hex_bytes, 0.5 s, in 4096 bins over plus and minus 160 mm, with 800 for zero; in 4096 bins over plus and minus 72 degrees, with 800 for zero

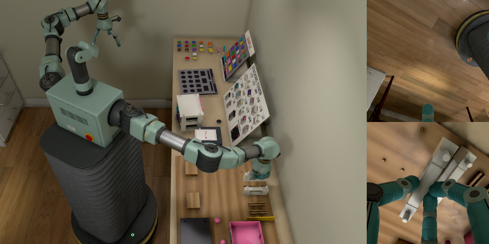R 374 1278 834, 0 100 8, 3 8 -100, 9, tips 0 -20 146, 7 6 143, -6 7 144. L -424 1082 1628, 0 100 0, 88 0 -48, 142, tips 0 82 147, 71 -41 147, -71 -41 147. Base. Camera 1391, 2 74 67, 100 -2 0

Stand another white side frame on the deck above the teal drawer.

7406AC6AD800800800D438008737947C47BD7B583F7B1797800800800800800800000800800800800800800800800800800800800
